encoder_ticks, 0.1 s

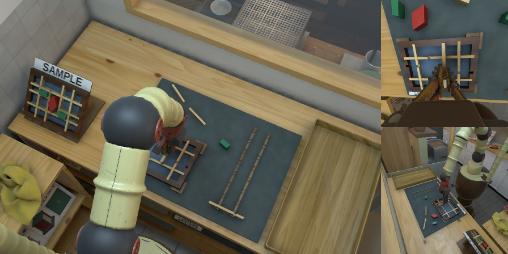R joints -23 15 39 100 16 26 0, 468 225 75, -4 12 -99, 16 -98 -12, 7. Torso joints 255. Camera 77 -187 1352, 35 28 -89, 59 -81 -2
1785,2213,2487,3189,2228,2349,2046,7,255

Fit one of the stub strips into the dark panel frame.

1786,2221,2497,3183,2247,2337,2018,0,255
